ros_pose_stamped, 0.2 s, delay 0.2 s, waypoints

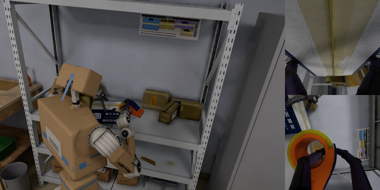R 423 54 296, 70 71 4, 9 -14 99, 20, tips 0 -23 145, 0 14 146. L 463 355 111, 37 -29 -88, 62 78 0, 126, tips 0 94 132, 0 -92 135. Base. Camera -412 -920 976, 64 64 -43, 73 -68 7
right_pose: {position: {x: 0.4228, y: 0.0538, z: 0.2962}, orientation: {x: 0.316, y: 0.618, z: 0.686, w: 0.219}}
right_gripper: {position: 0.0197}
right_thumb: {thumb_x: 0.0000, thumb_y: -0.0227, thumb_z: 0.1455}
right_index: {index_x: 0.0000, index_y: 0.0135, index_z: 0.1461}
left_pose: {position: {x: 0.4632, y: 0.3549, z: 0.1106}, orientation: {x: 0.320, y: 0.916, z: -0.079, w: 0.229}}
left_gripper: {position: 0.1261}
left_thumb: {thumb_x: 0.0000, thumb_y: 0.0942, thumb_z: 0.1316}
left_index: {index_x: 0.0000, index_y: -0.0918, index_z: 0.1348}
base: {forward: 0.0000, left: 0.0000, turn_left: 0.000}

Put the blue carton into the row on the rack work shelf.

right_pose: {position: {x: 0.4219, y: 0.0537, z: 0.2968}, orientation: {x: 0.315, y: 0.618, z: 0.686, w: 0.220}}
right_gripper: {position: 0.0048}
right_thumb: {thumb_x: 0.0000, thumb_y: 0.0071, thumb_z: 0.1311}
right_index: {index_x: 0.0000, index_y: -0.0224, index_z: 0.1251}
left_pose: {position: {x: 0.4627, y: 0.3542, z: 0.1087}, orientation: {x: 0.322, y: 0.916, z: -0.077, w: 0.228}}
left_thumb: {thumb_x: 0.0000, thumb_y: 0.0717, thumb_z: 0.1428}
left_index: {index_x: 0.0000, index_y: -0.0523, index_z: 0.1496}
base: {forward: 0.0280, left: -0.0026, turn_left: -0.192}
